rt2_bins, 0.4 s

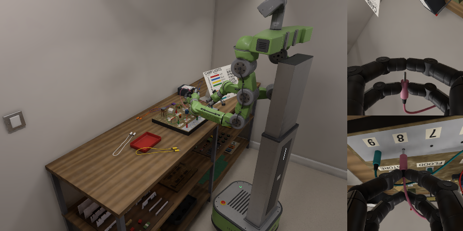R 485 -46 100, 65 -1 -76, -1 100 -1, 2, tips 19 -11 146, 18 7 146, -18 4 146, -18 -7 146. L 558 87 218, 76 -64 9, 54 55 -64, 0, tips 19 7 130, 18 -4 130, -18 -12 129, -18 11 129. Base. Camera -590 1377 921, 64 -61 -47, -69 -72 0

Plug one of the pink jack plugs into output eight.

0 131 128 121 128 128 128 255 128 128 128 128 128 128 128 128 128 128 128 128 128 128 128 128 128 128 255 128 128 128 128 128 128 128 128 128 128 128 128 128 128 128
